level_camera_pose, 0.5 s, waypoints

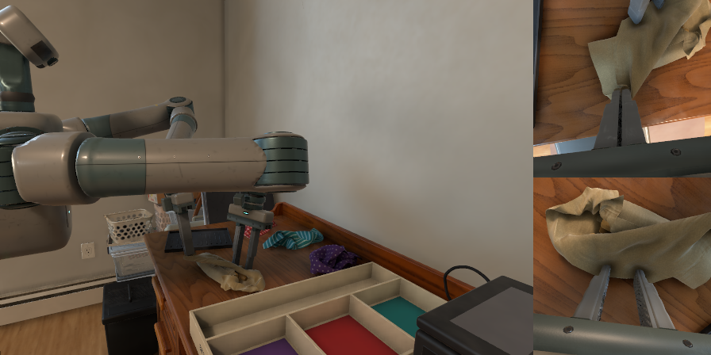R -63 408 822, -15 98 -14, -83 -5 55, 36. L -212 362 813, 19 98 -10, 50 -18 -84, 2. Base. Camera 423, 0 18 98, 100 -2 0
R484602456485598486417495555036 L447590453519598490550482416002 B500500500

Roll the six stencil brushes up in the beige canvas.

R484603455484598486417495555026 L447591453518598490550482416001
